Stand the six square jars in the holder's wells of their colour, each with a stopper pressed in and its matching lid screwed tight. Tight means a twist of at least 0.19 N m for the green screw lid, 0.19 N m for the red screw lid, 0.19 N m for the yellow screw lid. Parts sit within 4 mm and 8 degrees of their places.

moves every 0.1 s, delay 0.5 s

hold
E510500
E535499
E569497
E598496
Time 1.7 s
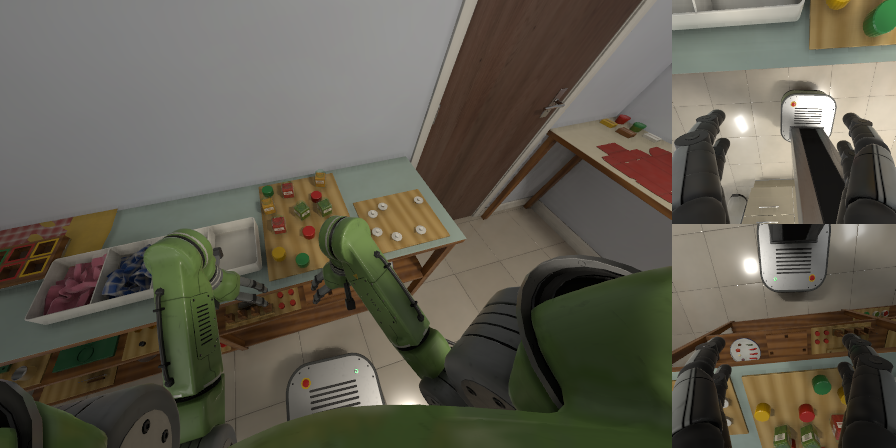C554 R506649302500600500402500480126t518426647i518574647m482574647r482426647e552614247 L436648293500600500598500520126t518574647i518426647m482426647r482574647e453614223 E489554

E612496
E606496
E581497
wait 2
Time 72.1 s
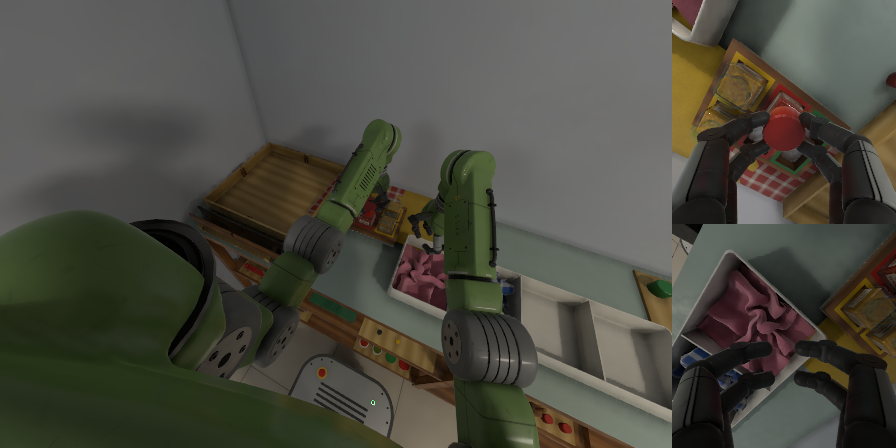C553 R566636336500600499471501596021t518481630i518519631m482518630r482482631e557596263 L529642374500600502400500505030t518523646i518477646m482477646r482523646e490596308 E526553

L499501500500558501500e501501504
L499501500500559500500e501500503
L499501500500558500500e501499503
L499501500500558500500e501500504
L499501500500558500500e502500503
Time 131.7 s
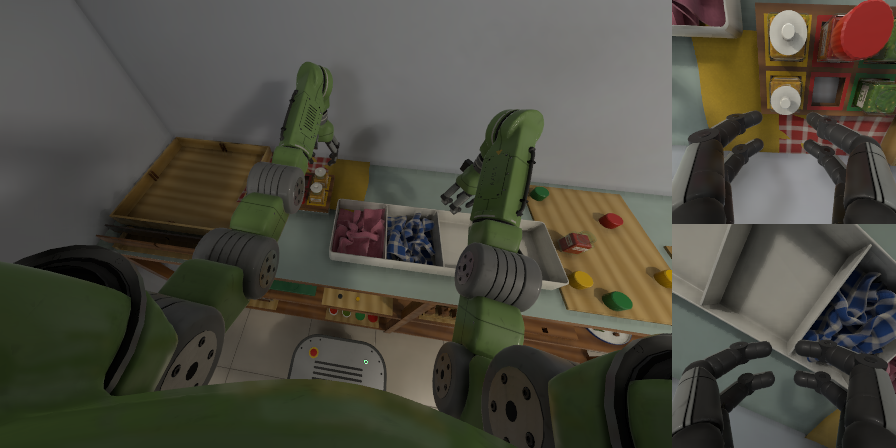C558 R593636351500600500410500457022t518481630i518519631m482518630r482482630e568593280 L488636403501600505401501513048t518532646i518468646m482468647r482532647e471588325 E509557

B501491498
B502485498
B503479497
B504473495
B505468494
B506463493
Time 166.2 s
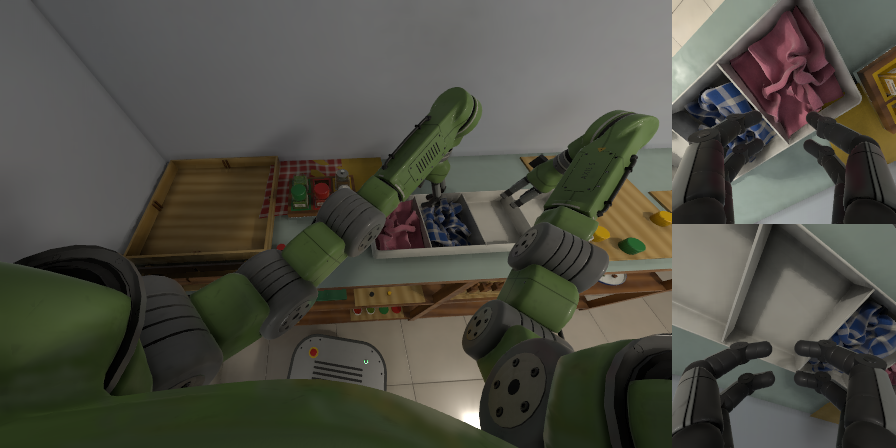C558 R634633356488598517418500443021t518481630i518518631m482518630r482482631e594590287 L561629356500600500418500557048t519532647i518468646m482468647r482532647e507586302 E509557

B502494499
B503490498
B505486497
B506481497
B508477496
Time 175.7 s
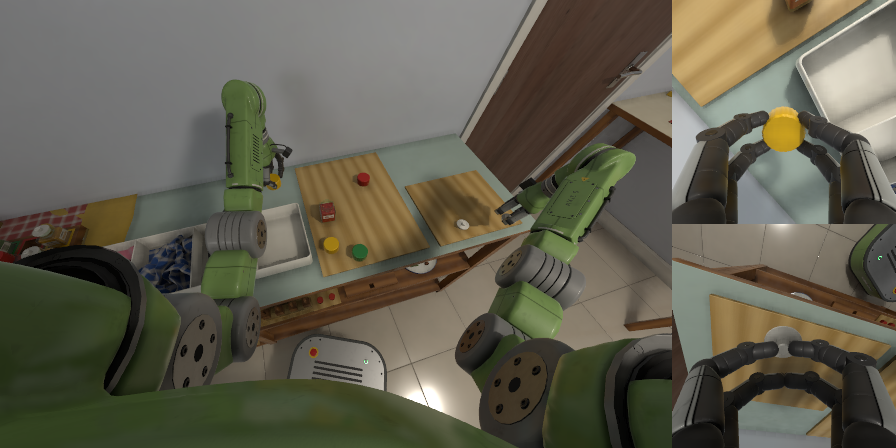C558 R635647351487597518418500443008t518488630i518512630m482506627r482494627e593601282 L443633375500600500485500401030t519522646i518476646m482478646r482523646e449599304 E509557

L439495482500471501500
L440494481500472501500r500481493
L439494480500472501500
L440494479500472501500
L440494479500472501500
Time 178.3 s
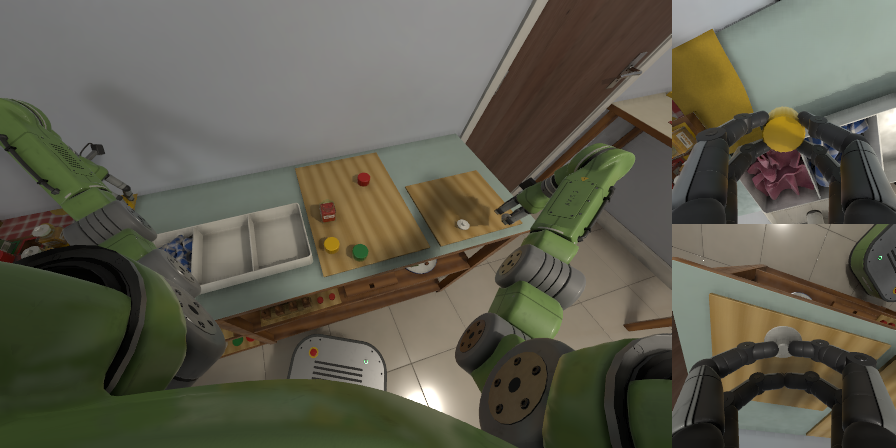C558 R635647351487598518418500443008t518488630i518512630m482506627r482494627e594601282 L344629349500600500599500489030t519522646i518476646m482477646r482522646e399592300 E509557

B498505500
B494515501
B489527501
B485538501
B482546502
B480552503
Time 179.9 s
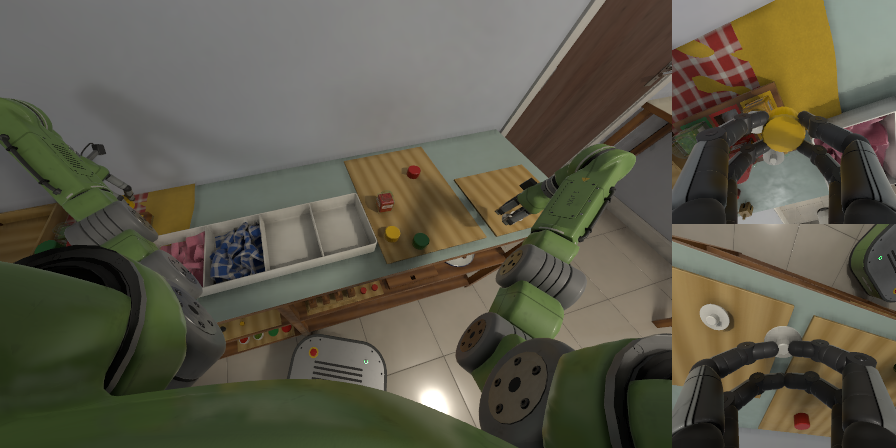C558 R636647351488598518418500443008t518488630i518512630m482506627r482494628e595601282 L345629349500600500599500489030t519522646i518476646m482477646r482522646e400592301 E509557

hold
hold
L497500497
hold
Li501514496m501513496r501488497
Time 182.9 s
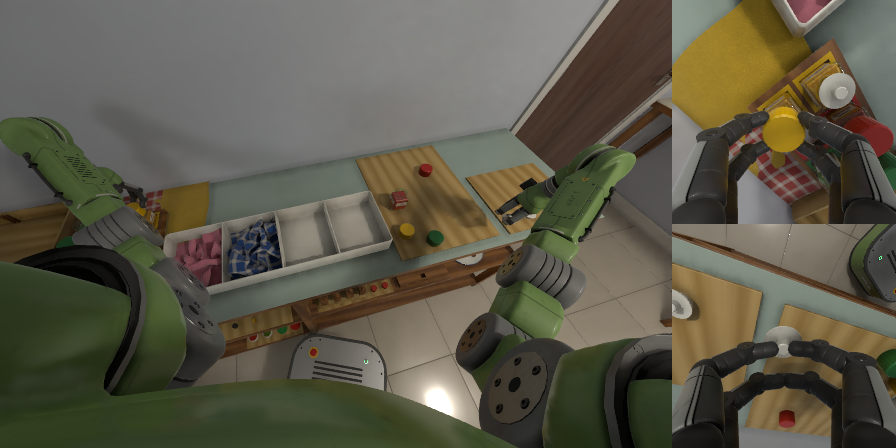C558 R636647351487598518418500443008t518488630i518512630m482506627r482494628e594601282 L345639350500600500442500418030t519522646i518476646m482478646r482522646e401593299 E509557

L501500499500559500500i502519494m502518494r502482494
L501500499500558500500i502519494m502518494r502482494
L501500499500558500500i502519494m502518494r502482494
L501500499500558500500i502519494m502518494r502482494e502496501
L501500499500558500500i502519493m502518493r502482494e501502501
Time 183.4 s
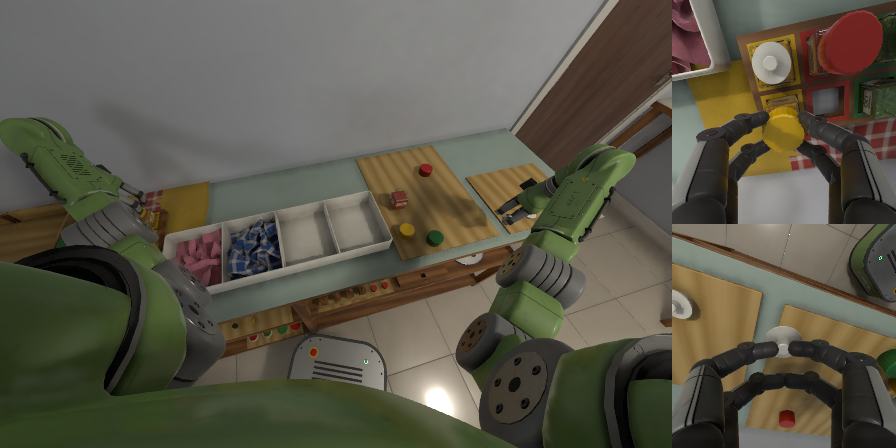C558 R636647351487598518418500443008t518488630i518512630m482506627r482494628e594601282 L345639350500600501401500514029t519522646i518476646m482478646r482522646e401589298 E509557

L501500499500559500500i502519493m502518493r502482494
L501500499500559500500i502519494m502519494r502482494
L501500499500558500500i502519494m502518494r502482494
L501500499500554500500i502519494m502519494r502482494
L501500500500546500500i502519493m502519493r502482494
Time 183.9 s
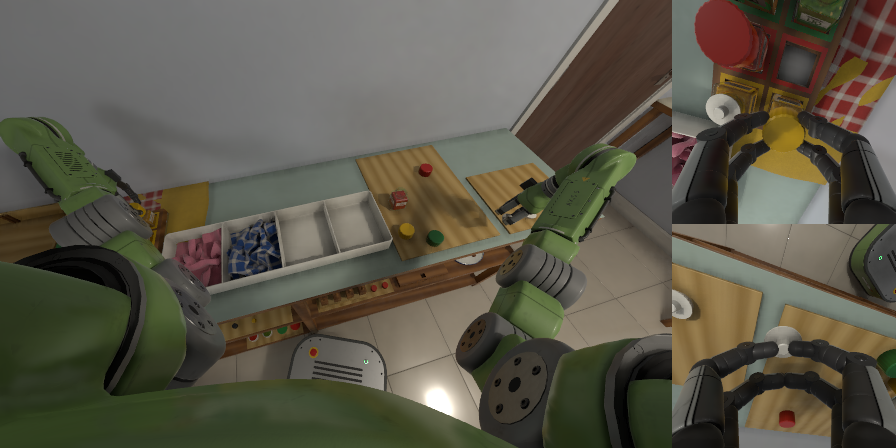C558 R636647351487598518418500443008t518488630i518512630m482506627r482494628e594601282 L345639350500600500467500595030t519522646i518476646m482478646r482522646e402585298 E509557

L501499500500532500500t499493498i501510497m501510497r501491497
L501499499500515500500t500501500i500501500m500501500r500500501
L500498499500495500500i500499500m500499500r500501500
L500496499500475500500t500502500i500499500m500499500r500502500
L500496499501459500500t500502500i500498500m500498500
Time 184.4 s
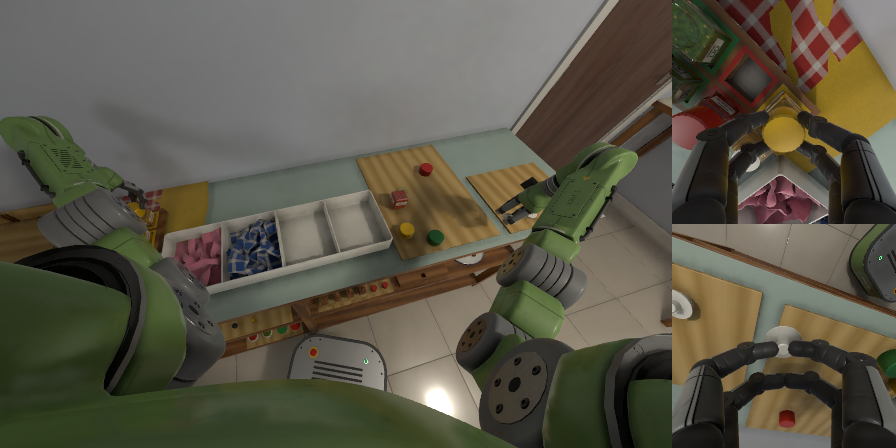C558 R636647351487598518418500443008t518488630i518512630m482506627r482494628e594601282 L345639350500600500563500577029t519522646i518476646m482478646r482522646e402580298 E509557

L501497499501448500500t500502500i500498500m500498500r500503500
L501497498500443500500t499506500i500494500m500494500r500506500
L501499498500441500500m500494499
L501499499500441500500i500495500
L501499499500441500500i500499500m500498500
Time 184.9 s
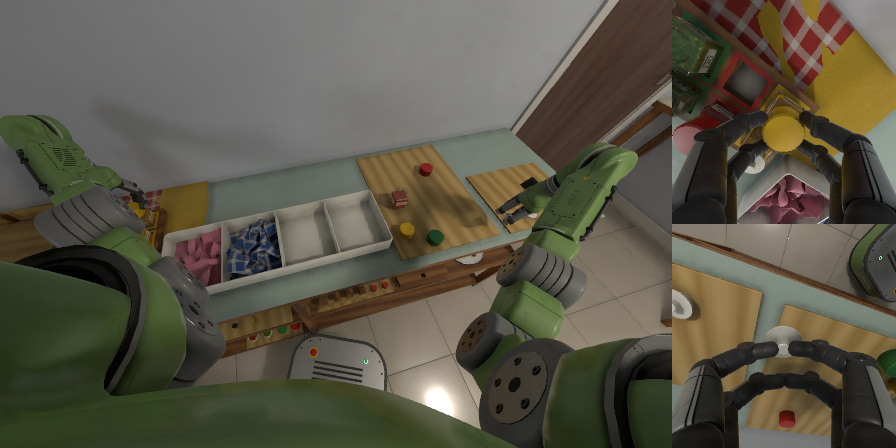C558 R636647351487598518418500443008t518488630i518512630m482506627r482494628e594601282 L345638350500600500546500589036t520525646i518473646m482475647r482525646e402581298 E509557

L501499499500441500500i500501500
L501499498500441500500m500501500
L500498499500441500500m500501500
L500499499500441500500
L501499499500441500500
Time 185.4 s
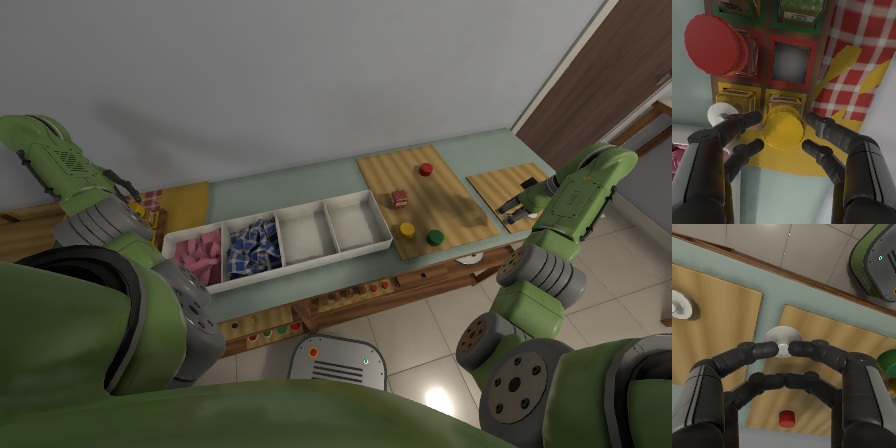C558 R636647351487598518418500443008t518488630i518512630m482506627r482494628e594601282 L345637350500600500442500581047t519531647i518467646m482468646r482530647e402587298 E509557

L501499499500441500500
L501498499500441500500
L501499498500441500500
L500499498500441500500
L500499499501441500500
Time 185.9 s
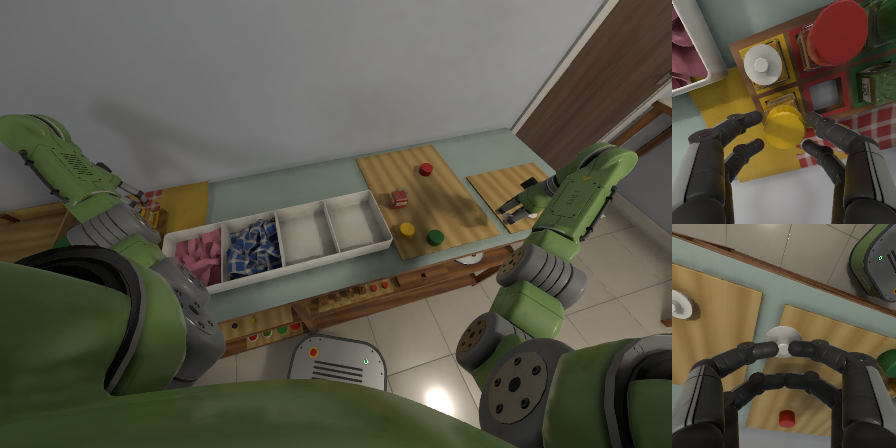C558 R636647351487598518418500443008t518488630i518512630m482506627r482494628e594601282 L345638350500600500401500484046t519531647i518468646m482469646r482531647e401593299 E509557

L501499499501441500500
L501499498500441500500
L501498499500441500500
L501499499500441500500
L501499499501441500500
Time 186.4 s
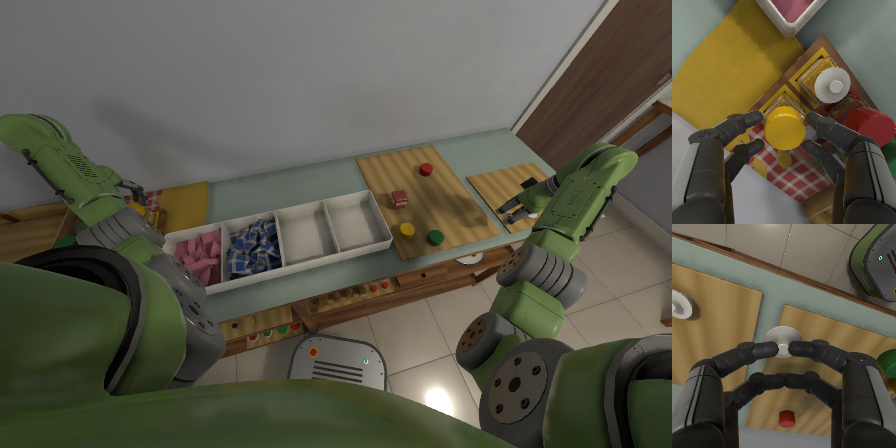C558 R636647351487598518418500443008t518488630i518512630m482506627r482494628e594601282 L345637350499600500472500404046t519531647i518468646m482469646r482531647e400597300 E509557

L500500498501441500500
L500501498500448500500t500495500i500505500m500505500r500495500
L501501498500460500500t500489500i500511500m500511500r500489500
L501501499500475500500t500488500i500511500m500512500r500488500
L501500499500489500500t500493500i500511500m500504500r500489500
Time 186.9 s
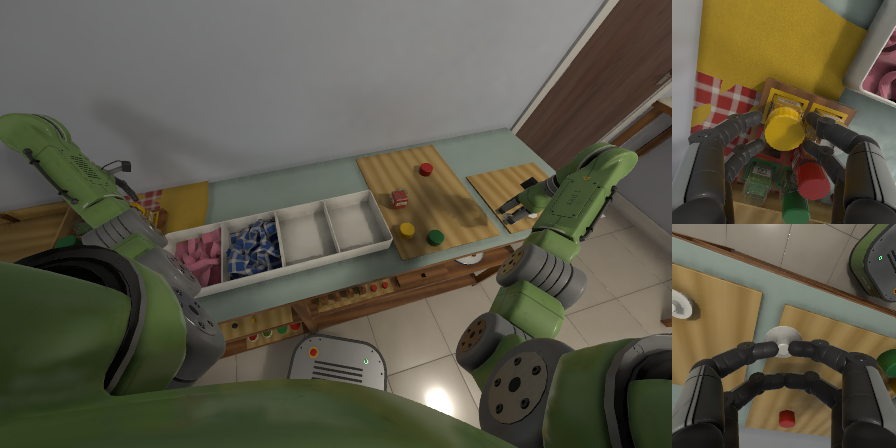C558 R636647351487598518418500443008t518488630i518512630m482506627r482494628e594601282 L345637350500600500574500432046t519531647i518468646m482469646r482531647e399599300 E509557

Lt500498499i500503499m500505498r500495498
Lt500493496i500510496m500513495r500488495
Lt500489495i500516494m500520493r500483493
Lm500518494
L501499499501503500500
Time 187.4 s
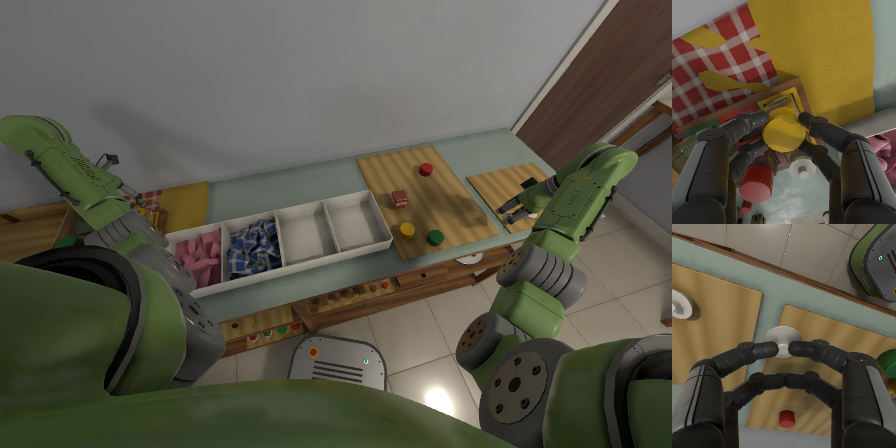C558 R636647351487598518418500443008t518488630i518512630m482506627r482494628e594601282 L345638350500600500599500490031t519523647i518476647m482474647r482524648e399600301 E509557

L501499499501514500500t499489496i500517494m500519494r500481493
L501500499500529500500
L501500498500544500500
L501500499500553500500t500488496i500517494
L501500499500557500500
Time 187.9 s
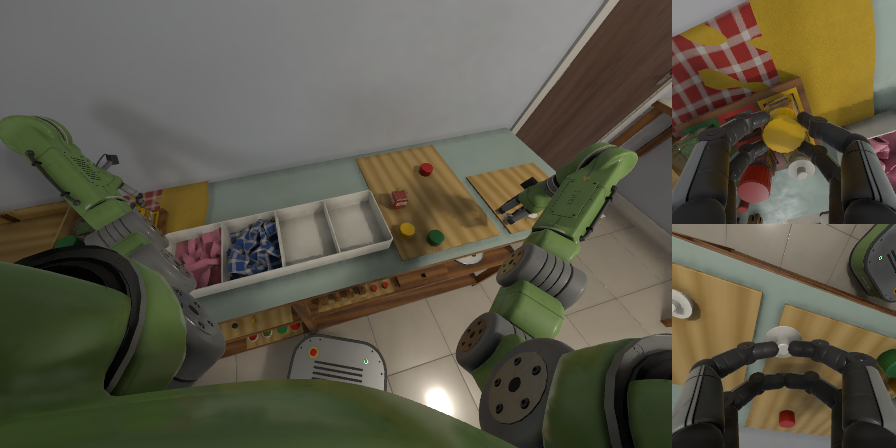C558 R636647351487598518418500443008t518488630i518512630m482506627r482494628e594601282 L345639350500600500599500488028t519521646i518477646m482476646r482523646e399600301 E509557

L501500499500558500500
L501500499500558500500
L501500499500559500500
L501500499500559500500
L501500499500558500500
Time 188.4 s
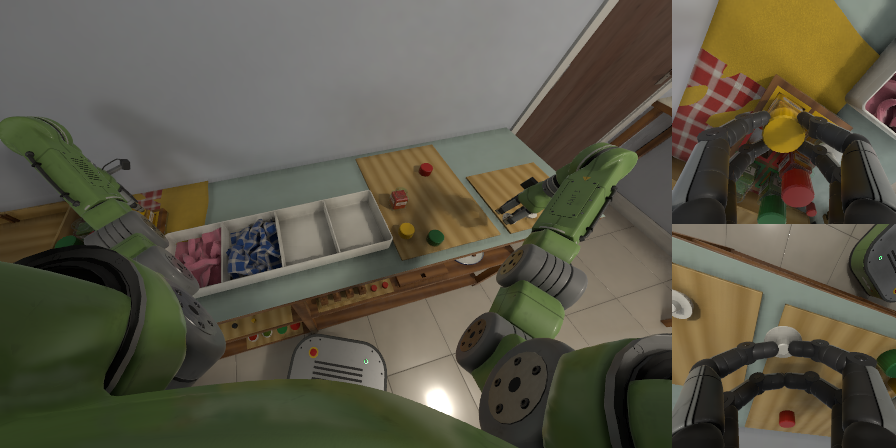C558 R636647351487598518418500443008t518488630i518512630m482506627r482494628e594601282 L345639350500600500559500419028t519521646i518477646m482476646r482523646e399600300 E509557

L501500499500558500500
L501500500500559500500
L501500499500558500500
L501500499500558500500
L501500499500558500500
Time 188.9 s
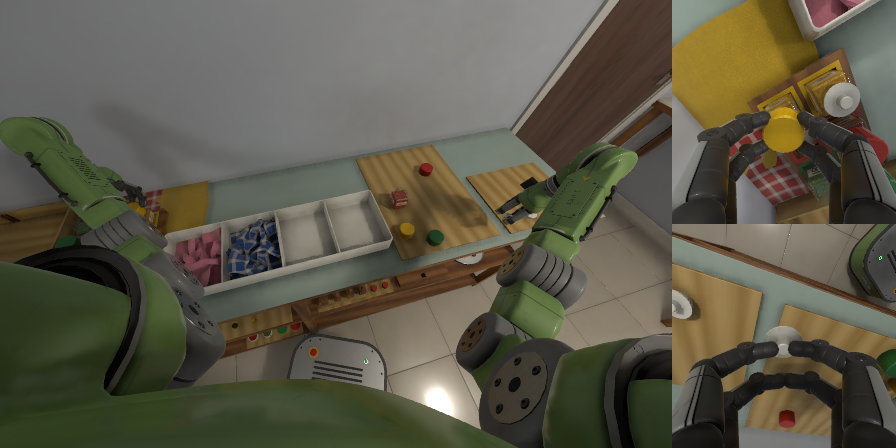C558 R636647351487598518418500443008t518488630i518512630m482506627r482494628e594601282 L345639350500600500455500411028t519521646i518477646m482476646r482523646e400598300 E509557

L502500499500559500500
L501500499500558500500
L501500499500558500500
L501500499500558500500
L501500499500557500500
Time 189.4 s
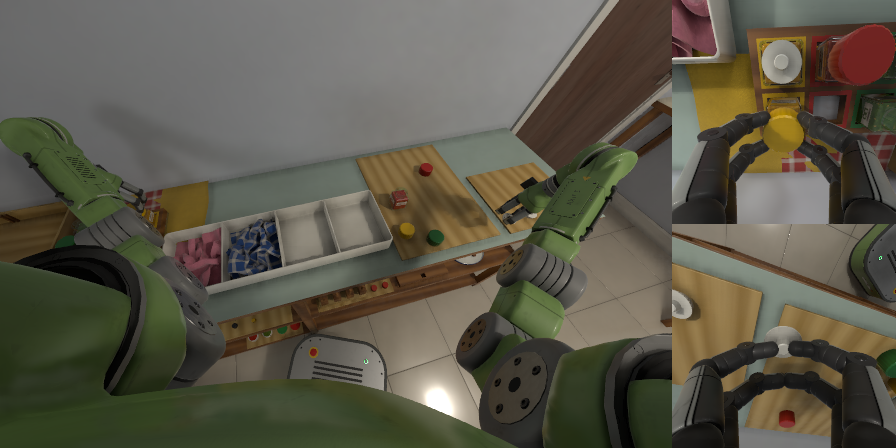C558 R636647351487598518418500443008t518488630i518512630m482506627r482494628e594601282 L345639350500600500400500500028t519521646i518477646m482476646r482523646e401594299 E509557

L502500499500547500500
L501500499500535500500
L501500499500530500500
L501500499500529500500
L501500499500529500500
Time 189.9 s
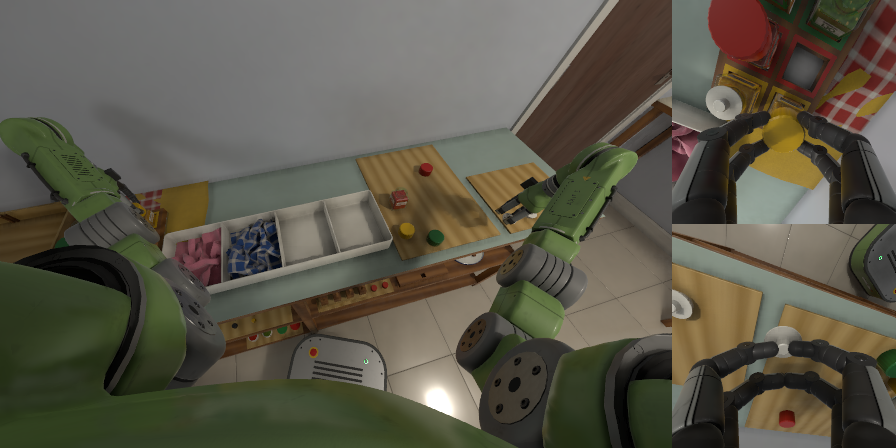C558 R636647351487598518418500443008t518488630i518512630m482506627r482494628e594601282 L345639350500600500454500589028t519521646i518477646m482476646r482523646e401590299 E509557

L501500499500530500500
L501500499500530500500t498489496i501518494m501518494r501481493
L500499499500500500500i501519494m501518494r501480493
L501499499t496493497i501519493m501518494r501478492
Li501517494m501518494r501480493
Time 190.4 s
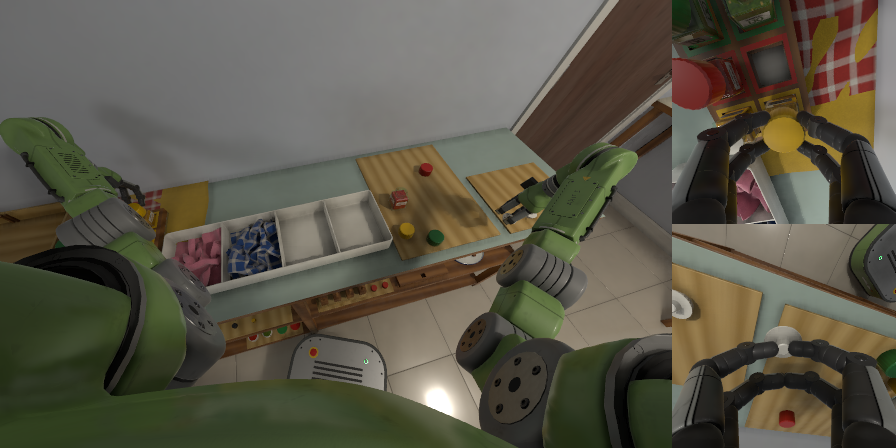C558 R636647351487598518418500443008t518488630i518512630m482506627r482494628e594601282 L345639350500600500511500599028t520521646i518477646m482477646r482523646e402587298 E509557

Lt497491497i502516494m502519494r502480493
Li502516495m502519494r502480494
Lt498491497i502515495m502518494r502481494
L501499499t499496499i501507498m501509498r501491498
L501498499t500501500i500501500m500501500r500499500
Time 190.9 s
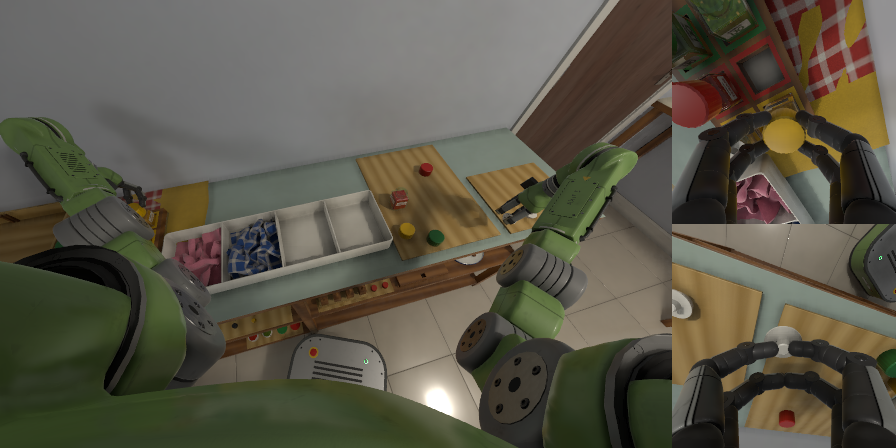C558 R636647351487598518418500443008t518488630i518512630m482506627r482494628e594601282 L345639350500600500521500598025t520520645i518478645m482477646r482524646e402586298 E509557

L501496499i500499500m500499500r500501500
L501495499t500499500i500501500m500501500r500499500
L503490500t499500500i500500499m500500499r500499500
L506483500t499502500i500499500m500499500r500500499
L520480503500499500500t499505500i500496500m500496500r500503499
L539481507500498500500t499505500i500495500m500496500r500503499
L552487511500497500500i500497499m500498499
L559495513500497499500t499503500i500498500r500501500
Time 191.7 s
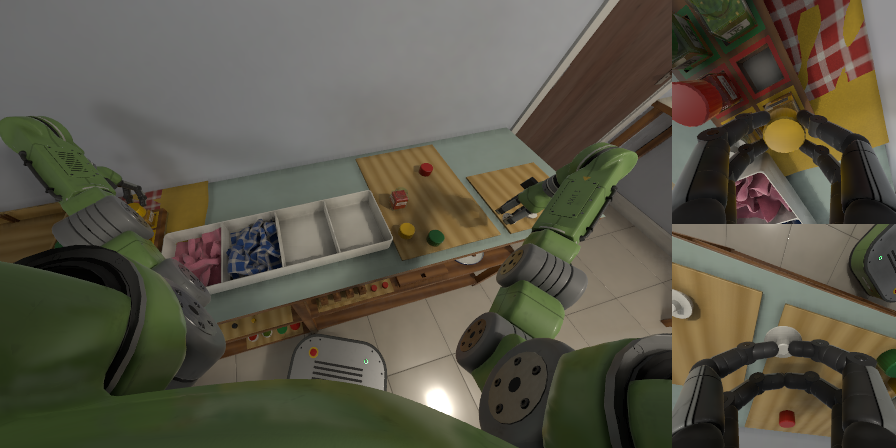C558 R636647351487598518418500443008t518488630i518512630m482506627r482494628e594601282 L346638350500600499521501598028t521521646i518477646m482475647r482526647e402585298 E509557

L560499514500497499500i500499501m500501500
L560501513500497499500
L559501513499497498500t499501501i500499501m500500501
L559502513499496498500
Re500501501 L560501513500496499500e528501500
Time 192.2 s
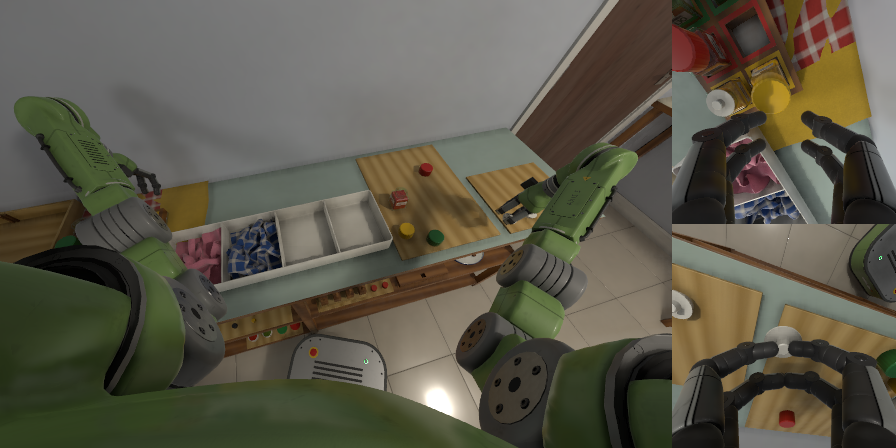C558 R636647351487598518418500443008t518488630i518512630m482506627r482494628e594601282 L366630355499600501518499598038t519527646i518473645m482471646r482529646e414587298 E509557

L561501513500497499500
L560501512500497498500
Re501501501 L559501511500497498500e524501502
L559501510500497499500e524501503
L560501509500497499500e524503503
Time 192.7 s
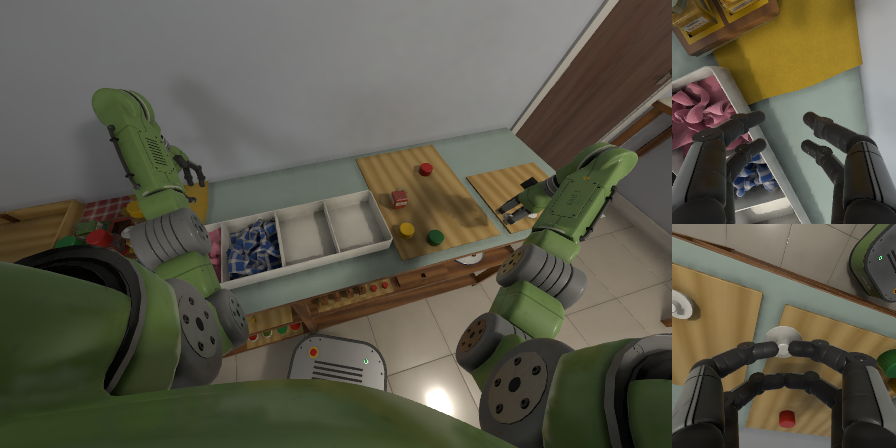C558 R636647351487598518418500443008t518488630i518512630m482506627r482494628e594601282 L398631363500600501512499599041t518529647i518471647m482471647r482529646e431592296 E509557

L560500508500497499500
L560500507501497499500
Re500500501 L560501506501496499500e523501504
L559501505500496499500e523498505
L559499504500497498500e523497506
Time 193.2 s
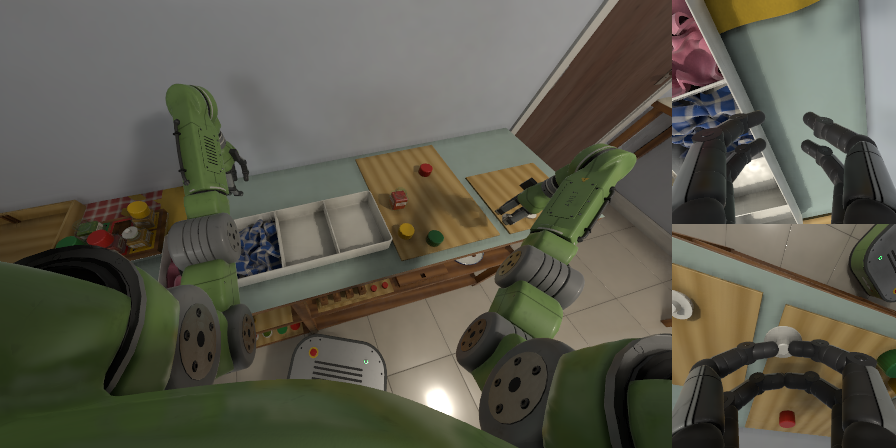C558 R636647351487598518418500443008t518488630i518512630m482506627r482494628e594602282 L431632369501600501506499600041t518529647i518471647m482471647r482529646e445593297 E509557

L559500502501497498500e523499506
L559500502501497499500
L560500501501497499500
Re500495501 L560500500501497499500
L559500499501497499500
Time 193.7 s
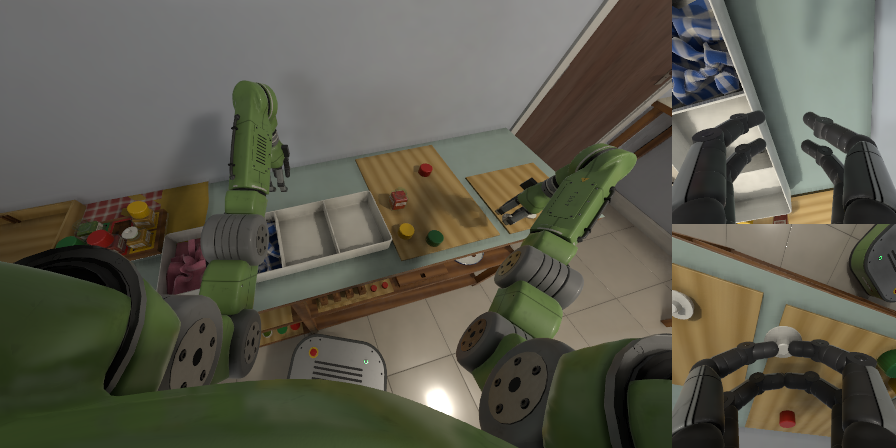C558 R636647351487598518418500443008t518488630i518512630m482506627r482494628e594602282 L464633373502600501499499600041t518529647i518471647m482471647r482529646e458593299 E509557

L559500498501497499500
L559501497501497499500
L559500497501497498500
L559499497501497498500
L559499498501497499500
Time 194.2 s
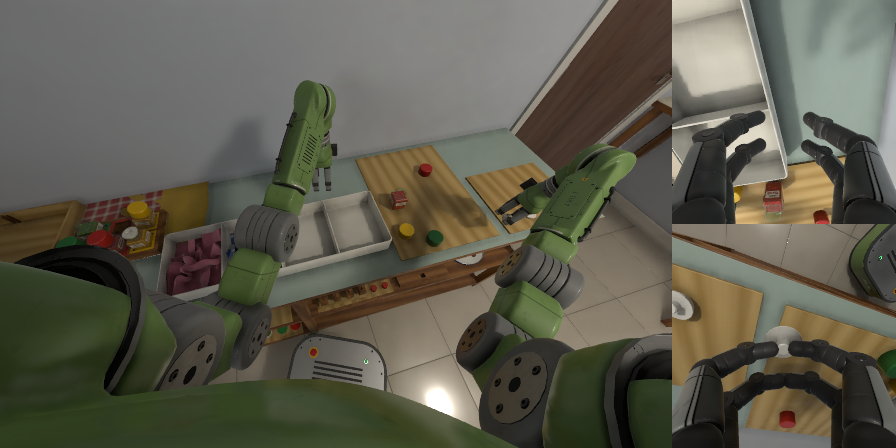C558 R636648351487598518418500443008t518488630i518512630m482506627r482494628e593602282 L497633374502600502493498600041t518529647i518471647m482471647r482529646e472594302 E509557

L559500498501497499500
L558501497501497498500
L555503497502497498500
L543506498
L526508499501499498500
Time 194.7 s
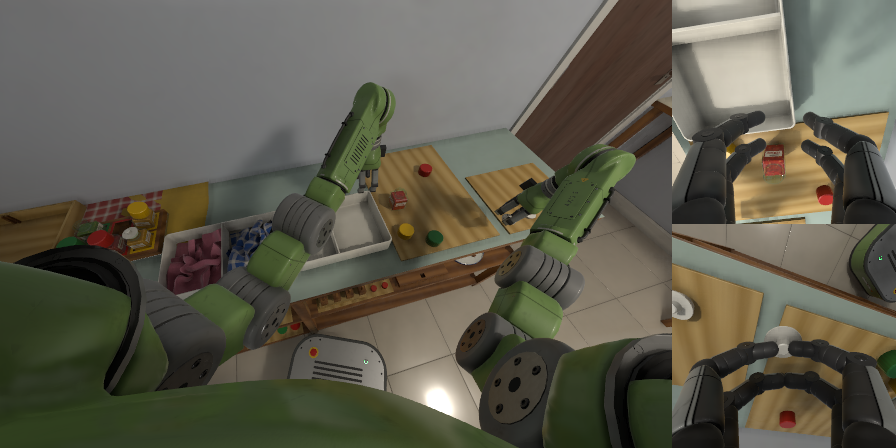C558 R635648351487598518418500443008t518488630i518512630m482506627r482494628e593602282 L530634373502600503487498599041t518529647i518471647m482471647r482529646e490591308 E509557

L511507499501499498500
L502503500
hold
hold
hold
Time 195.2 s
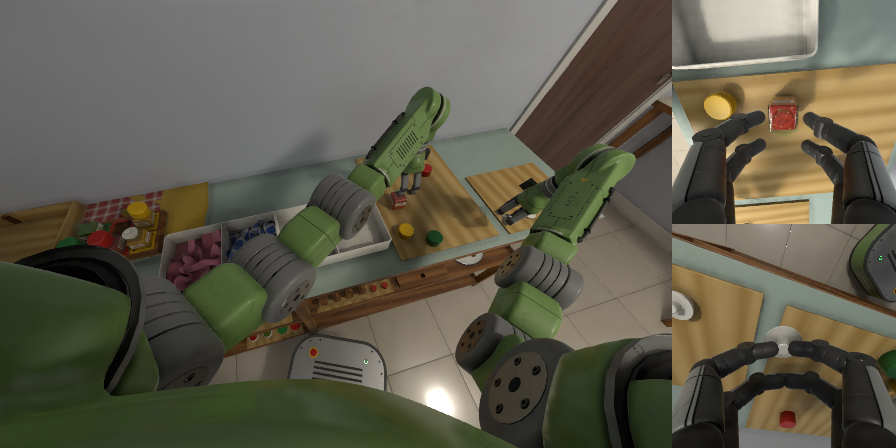C558 R635648351487598518418500443008t518488630i518512630m482506627r482494628e593602282 L556637372502600503483497599041t518529647i518471647m482471647r482529646e505583311 E509557

hold
L497499498
L495499498
L495500498
L496499499
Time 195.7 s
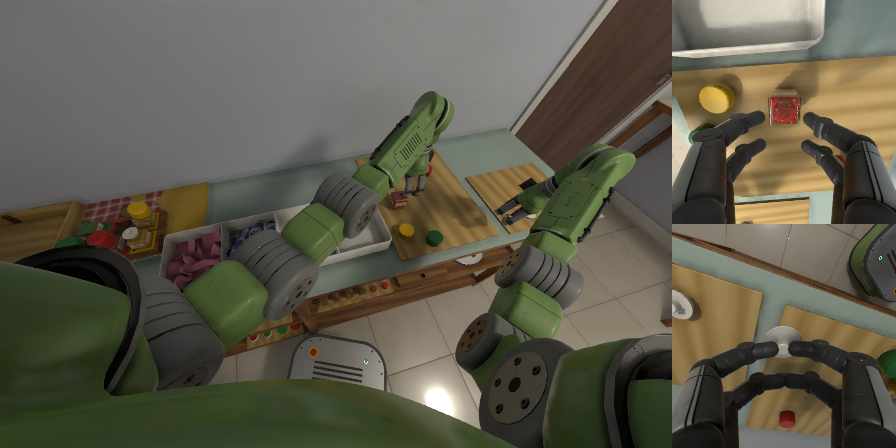C558 R635648351487598518418500443008t518488630i518512630m482506627r482494628e593602282 L558638372504600504483496598041t518529647i518471647m482471647r482529646e506584311 E509557

hold
hold
hold
L497504499500499500500
L496510500
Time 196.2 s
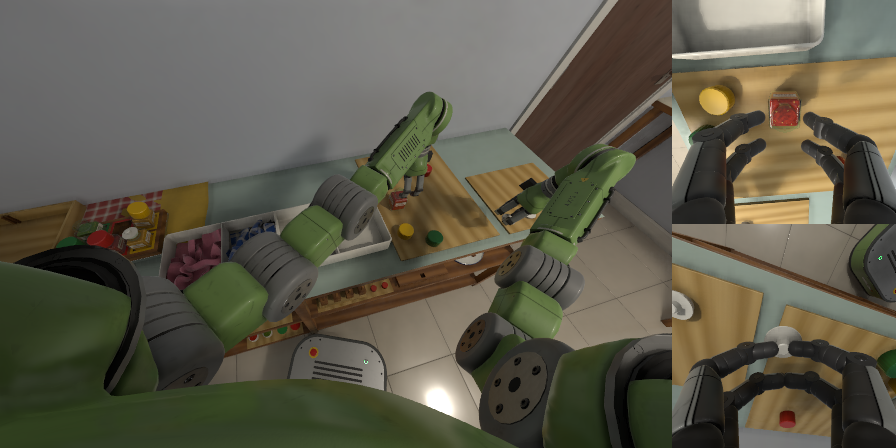C558 R635648351487598518418500443008t518488630i518512630m482506627r482494628e593602282 L557638372504600504483496598041t518529647i518471647m482471647r482529646e505585310 E509557

L497514500
L498514499t500497500i500503500m500503500r500498501
L498511498500500500500t500491500i500509500m500509500r500492501
L498508498t500488500i500512500m500512500r500489500
Lt500488500i500512500m500512500r500487500
Lt500498499i500503499m500503499r500497499
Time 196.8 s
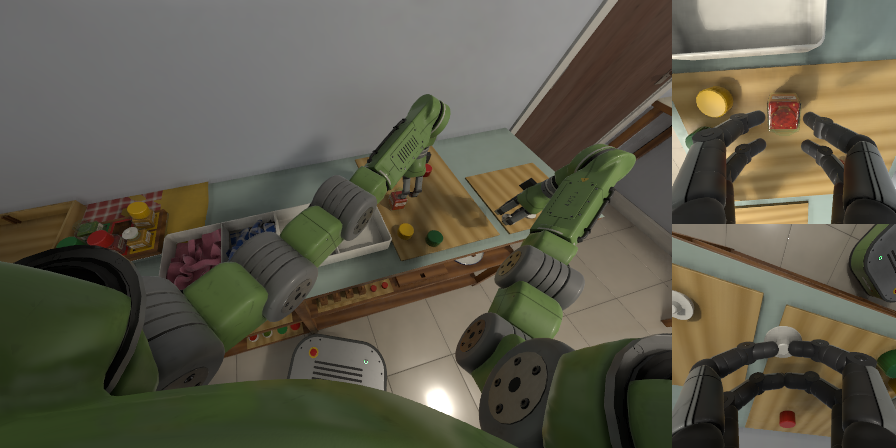C558 R635648351487598518418500443008t518488630i518512630m482506627r482494628e593602282 L556641373503600504482497598041t518529647i518471647m482471647r482529646e505586311 E509557

Lt500496497i500507497m500506497r500494497
L498498498t500492495i500512494m500511494r500490495
L498489498
L497477499t500491497i500512496m500510496
L490462500500498500500t500490497i500513495m500512496r500488496
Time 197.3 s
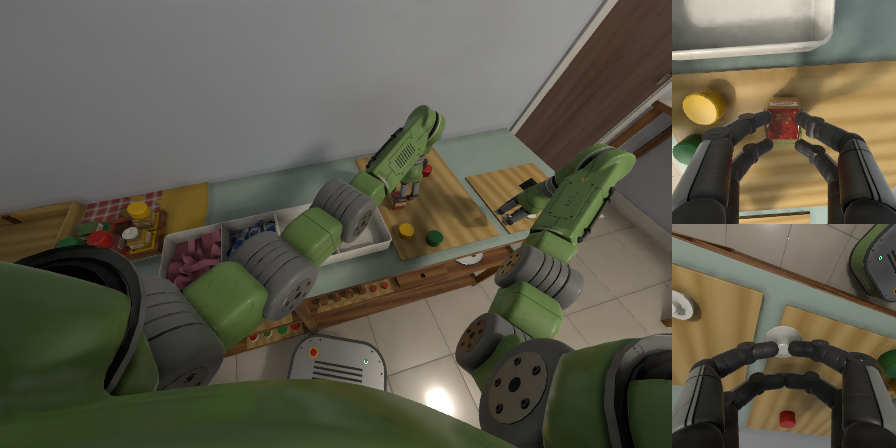C558 R635648351487598518418500443008t518488630i518512630m482506627r482494628e593602282 L556646373503600504482497598022t518518648i518480647m482481647r482519647e505588310 E509557

L479453500500496500500t500489496i500515494m500513495r500486495
L461460503500492500500t500488496i500516494m500514495
L445476505500489501500
L437488506499488501500
L435492507499488501500
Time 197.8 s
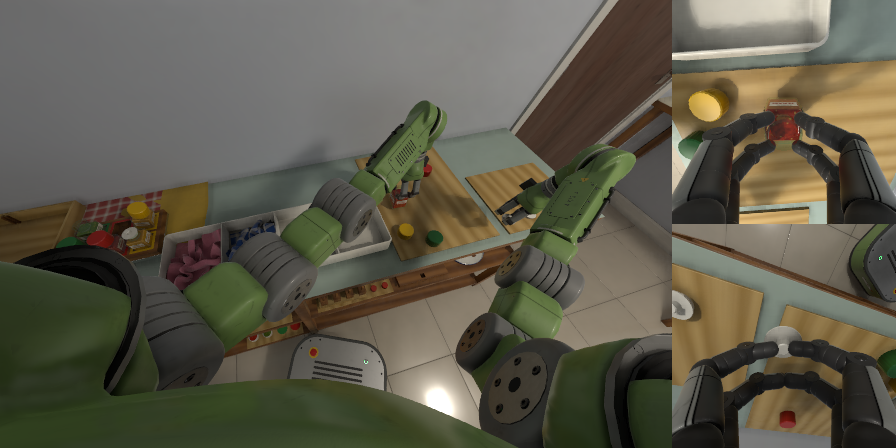C558 R635648351487598518418500443008t518488630i518512630m482506627r482494628e593602282 L555640373503600504481497598020t519518646i518482646m482483645r482518645e504585310 E509557

L435494507499487501500
L436495506499487501500
L436495506499487501500
L435494507499487501500
L434495506500487501500
